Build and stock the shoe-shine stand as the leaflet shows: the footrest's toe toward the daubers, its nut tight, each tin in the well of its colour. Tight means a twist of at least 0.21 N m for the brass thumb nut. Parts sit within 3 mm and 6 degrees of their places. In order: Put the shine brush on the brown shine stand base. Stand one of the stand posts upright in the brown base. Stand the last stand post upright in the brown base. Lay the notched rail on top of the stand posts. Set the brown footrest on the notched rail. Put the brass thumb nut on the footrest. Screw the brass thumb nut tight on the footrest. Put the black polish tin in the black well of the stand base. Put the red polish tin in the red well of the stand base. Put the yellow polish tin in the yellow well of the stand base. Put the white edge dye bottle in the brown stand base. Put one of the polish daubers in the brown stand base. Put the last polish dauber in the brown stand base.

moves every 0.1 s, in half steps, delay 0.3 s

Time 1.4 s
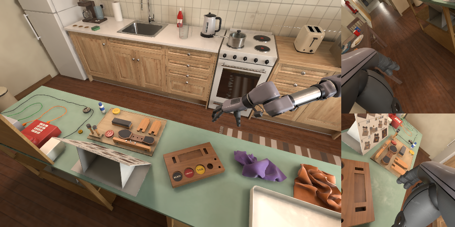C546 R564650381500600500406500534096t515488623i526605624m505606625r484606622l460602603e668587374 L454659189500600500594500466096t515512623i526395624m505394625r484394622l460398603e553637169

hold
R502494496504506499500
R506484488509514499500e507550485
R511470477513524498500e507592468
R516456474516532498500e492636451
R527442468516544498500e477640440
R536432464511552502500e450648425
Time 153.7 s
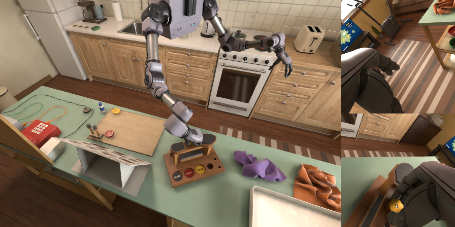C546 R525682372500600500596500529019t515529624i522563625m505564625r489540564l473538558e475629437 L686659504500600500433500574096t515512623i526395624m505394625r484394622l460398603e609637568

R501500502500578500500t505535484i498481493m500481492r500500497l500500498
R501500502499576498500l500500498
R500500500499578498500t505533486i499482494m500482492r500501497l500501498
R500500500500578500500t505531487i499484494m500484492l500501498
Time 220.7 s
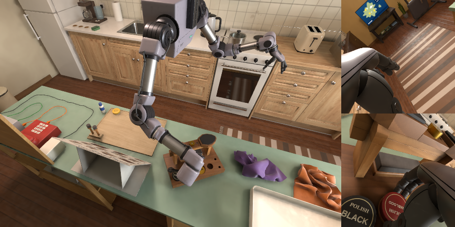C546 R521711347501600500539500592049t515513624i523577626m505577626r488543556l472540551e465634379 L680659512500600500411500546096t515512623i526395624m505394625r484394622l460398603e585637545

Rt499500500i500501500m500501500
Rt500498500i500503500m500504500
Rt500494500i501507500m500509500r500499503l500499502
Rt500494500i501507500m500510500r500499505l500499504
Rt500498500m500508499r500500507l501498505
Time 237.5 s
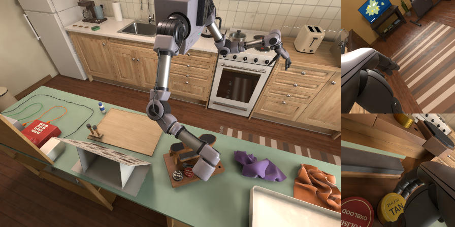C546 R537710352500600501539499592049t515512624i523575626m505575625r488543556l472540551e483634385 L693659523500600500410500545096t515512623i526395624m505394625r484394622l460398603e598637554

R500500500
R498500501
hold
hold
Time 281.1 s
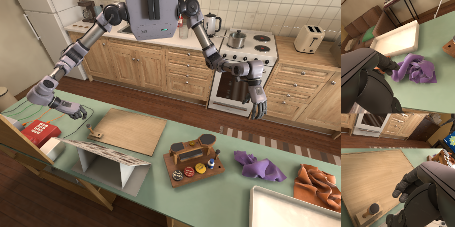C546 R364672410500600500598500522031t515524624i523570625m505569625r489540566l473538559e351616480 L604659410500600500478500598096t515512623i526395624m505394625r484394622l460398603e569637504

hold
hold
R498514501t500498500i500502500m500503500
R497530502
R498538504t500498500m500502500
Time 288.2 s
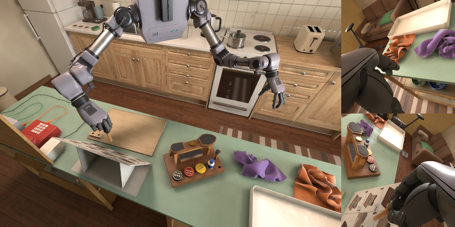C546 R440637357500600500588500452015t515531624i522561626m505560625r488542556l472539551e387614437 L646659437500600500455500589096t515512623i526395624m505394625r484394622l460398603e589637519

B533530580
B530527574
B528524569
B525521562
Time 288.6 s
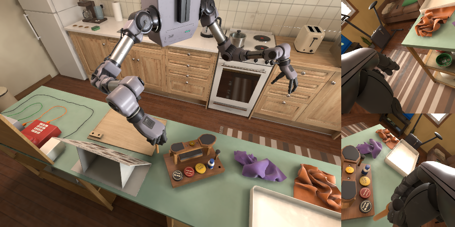C546 R497637345500600500596500474015t515531624i522561626m505560625r488542556l472539551e427614410 L680659470500600500436501577096t515512623i526395624m505394625r484394622l460398603e604637537

B522519554
B518515543
B513511530
B507506517
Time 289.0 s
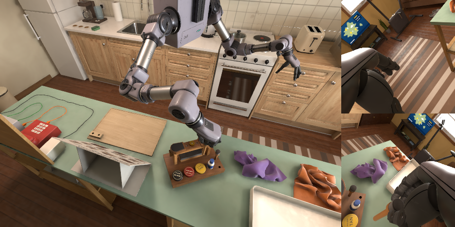C546 R543637345500600500600500492015t515531624i522561626m505560625r488542556l472539551e461614396 L699659502500600500423500563096t515512623i526395624m505394625r484394622l460398603e613637554

hold
hold
hold
hold
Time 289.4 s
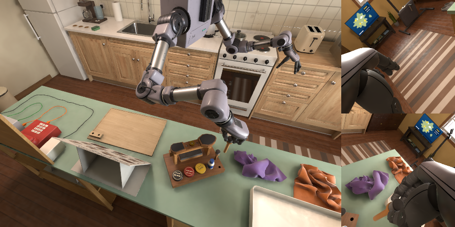C546 R558637347500600500600500498015t515531624i522561626m505560625r488542556l472539551e473614393 L704659513500600500419500559096t515512623i526395624m505394625r484394622l460398603e615637559

R500500500502502499500
hold
R500500500500500500500
hold
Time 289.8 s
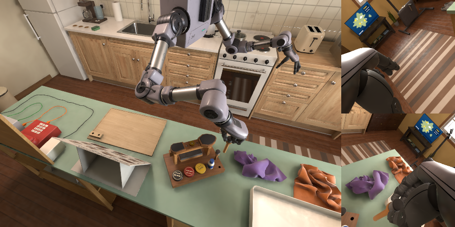C546 R557637347500600500600500497015t515531624i522561626m505560625r488542556l472539551e472613393 L704659512500600500419500559096t515512623i526395624m505394625r484394622l460398603e615637559

hold
hold
R502520503
R506544508
R509568513
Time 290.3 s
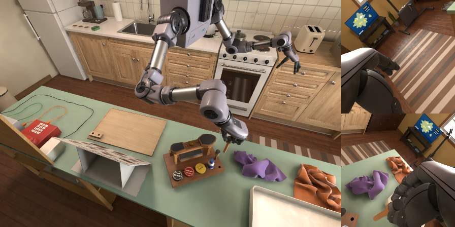C546 R557637347500600500600500497015t515531624i522561626m505560625r488542556l472539551e473613393 L704659512500600500419500559096t515512623i526395624m505394625r484394622l460398603e615637559

R512580513500502500500
R513594515
R513604518
R513604518499502498500
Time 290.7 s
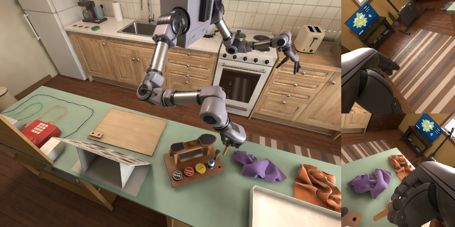C546 R558647348500600500600500497015t515531624i522561626m505560625r488542556l472539551e474618396 L704659512500600500419500559096t515512623i526395624m505394625r484394622l460398603e615637559

R515598517
R513586515
R509574513
R507562510
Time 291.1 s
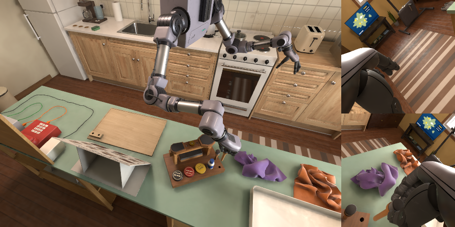C546 R561668352501600500600499495015t515531624i522561626m505560625r488542556l472539551e478630404 L704659512500600500419500559096t515512623i526395624m505394625r484394622l460398603e615637559

R506554508
R506544505
R502534503
R500518500
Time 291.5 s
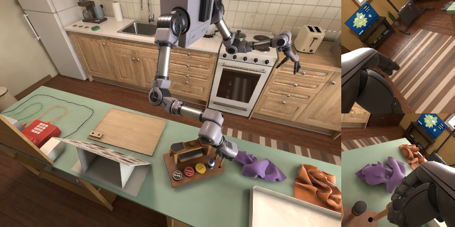C546 R563684354501600500600499495015t515531624i522561626m505560625r488542556l472539551e484638413 L704659512500600500419500559096t515512623i526395624m505394625r484394622l460398603e615637559

R500506500
hold
hold
hold
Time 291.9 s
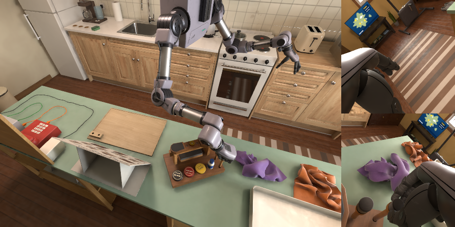C546 R564689355501600500600499495015t515531624i522561626m505560625r488542556l472539551e486639414 L704659512500600500419500559096t515512623i526395624m505394625r484394622l460398603e615637559

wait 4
R498502501
R500506500
R500510500
R500512500
R499512498
R500512500
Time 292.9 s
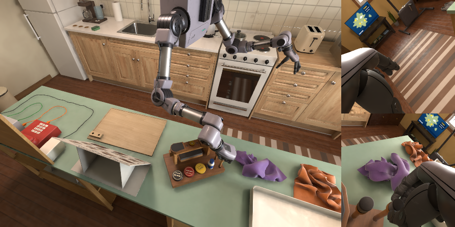C546 R564689355501600500600499495015t515531624i522561626m505560625r488542556l472539551e486639415 L704659512500600500419500559096t515512623i526395624m505394625r484394622l460398603e615637559

R500512500
R500512500m500491496r500501499l500501499
R500512500
R500512500
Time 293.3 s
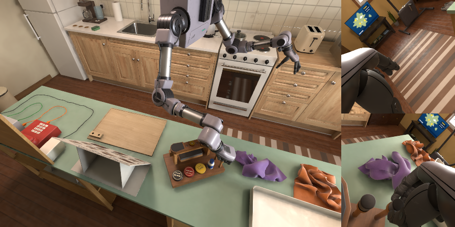C546 R564692355501600500600499495015t515531624i522561626m505560625r488542556l472539551e487640415 L704659512500600500419500559096t515512623i526395624m505394625r484394622l460398603e615637559

R500512500
hold
hold
hold
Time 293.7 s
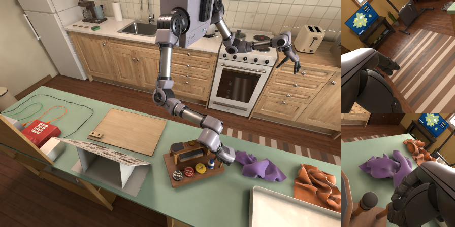C546 R564694355501600500600499495015t515531624i522561626m505560625r488543555l472540551e488640415 L704659512500600500419500559096t515512623i526395624m505394625r484394622l460398603e615637559

Rt501510498i500495499m500495498
Rt500501500i500499500m500499500
Rt500499500i500501500m500501500
hold
Rt500500499i500501500m500501500
R500500500t500499500i500501500m500501500
Rt500496500i500505500m500505500
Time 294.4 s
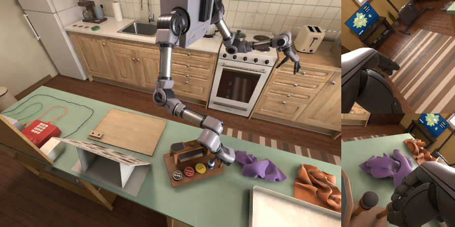C546 R564695355501600500600499495019t515528625i522562626m505561626r488543555l472540551e488640416 L704659512500600500419500559096t515512623i526395624m505394625r484394622l460398603e615637559

Rt500494500i501507500m500508500r500498505l500498504
R500500500t500496500r500499505l501497505
Rt500499500m500503500r500499505l501498506
Rr500499505l500499505
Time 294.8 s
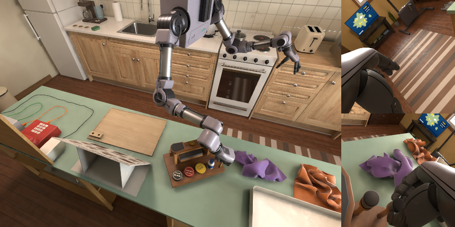C546 R564695355501600500600499495022t515527624i522564626m505563626r488543555l472540551e488640416 L704659512500600500419500559096t515512623i526395624m505394625r484394622l460398603e615637559

Rr500499505
R500490500r500499504l500500502
R501468502
R497446507
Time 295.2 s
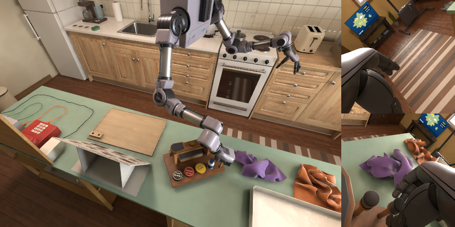C546 R564695355501600500600499495032t515524624i523570626m505570626r489541562l473537557e488640416 L704659512500600500419500559096t515512623i526395624m505394625r484394622l460398603e615637559

R497426520
R493414532
R493404542
R493402545
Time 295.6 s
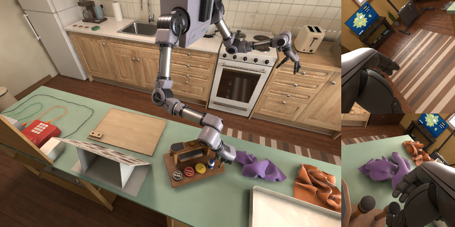C546 R564689355501600500600499495031t515524624i523570626m505570626r489540566l473537559e486639415 L704659512500600500419500559096t515512623i526395624m505394625r484394622l460398603e615637559

R493412542
R493420537
R493432532
R496442525
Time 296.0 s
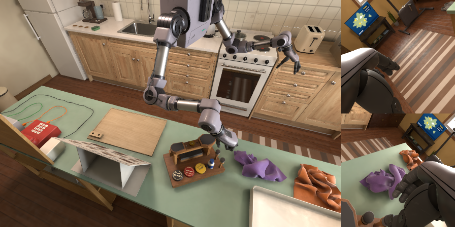C546 R562668364501600499600499495031t515524624i523570626m505570626r489540566l473537559e473633411 L704659512500600500419500559096t515512623i526395624m505394625r484394622l460398603e615637559

R496452522
R497466517
R499482508
hold
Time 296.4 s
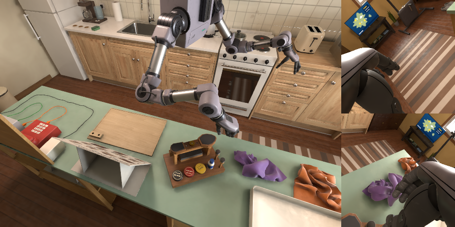C546 R561654370501600499600499495031t515524624i523570626m505570626r489540566l473537559e466626406 L704659512500600500419500559096t515512623i526395624m505394625r484394622l460398603e615637559

hold
hold
hold
hold
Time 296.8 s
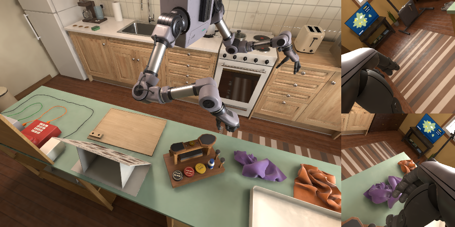C546 R561651372501600500600499495031t515524624i523570626m505570626r489540566l473537559e465625405 L704659512500600500419500559096t515512623i526395624m505394625r484394622l460398603e615637559

hold
hold
hold
hold
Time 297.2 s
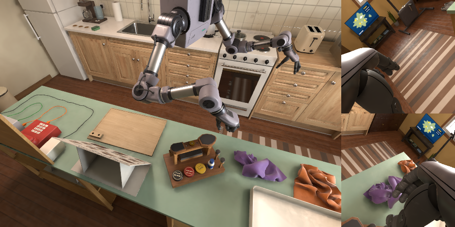C546 R561651372501600500600499495031t515524624i523570626m505570626r489540566l473537559e465625405 L704659512500600500419500559096t515512623i526395624m505394625r484394622l460398603e615637559

hold
hold
hold
hold
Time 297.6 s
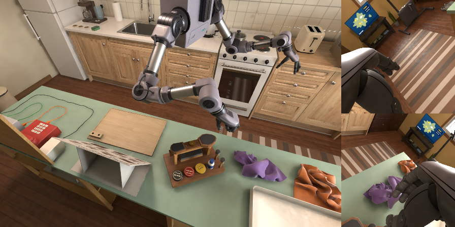C546 R561651372501600500600499495031t515524624i523570626m505570626r489540566l473537559e465625405 L704659512500600500419500559096t515512623i526395624m505394625r484394622l460398603e615637559

done
